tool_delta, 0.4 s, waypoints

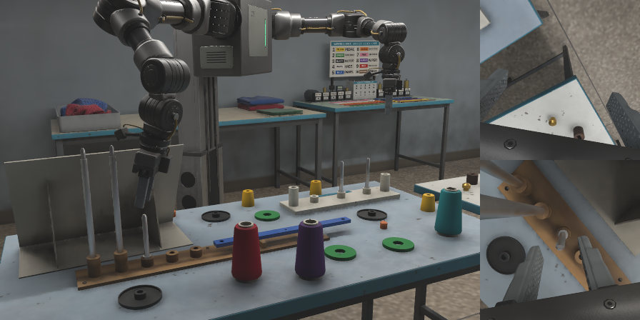R -229 314 1002, -26 97 2, 8 0 100, 40. L 570 212 1763, 0 100 0, 35 0 94, 110. Camera 485, 0 22 98, 100 2 0

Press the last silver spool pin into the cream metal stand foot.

R498499512500500500500 L500500500500500500500
